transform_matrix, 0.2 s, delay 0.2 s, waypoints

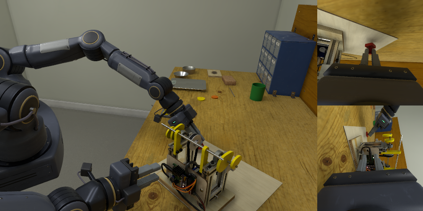R 338 -419 904, 97 14 -17, 17 3 98, 22. L 572 -336 869, 33 -62 -71, 88 47 0, 9. Camera 112 -786 1308, 49 75 -44, 84 -54 1
right matrix: -0.146 0.172 0.974 0.338 0.989 0.025 0.144 -0.419 0.000 0.985 -0.173 0.904; gripper: 0.022
left matrix: -0.337 0.880 0.333 0.572 0.622 0.474 -0.623 -0.336 -0.706 -0.003 -0.708 0.869; gripper: 0.009

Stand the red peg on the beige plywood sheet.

right matrix: -0.146 0.171 0.974 0.339 0.989 0.026 0.144 -0.420 0.000 0.985 -0.173 0.904
left matrix: -0.338 0.879 0.336 0.572 0.620 0.476 -0.623 -0.336 -0.708 -0.002 -0.706 0.851; gripper: 0.000
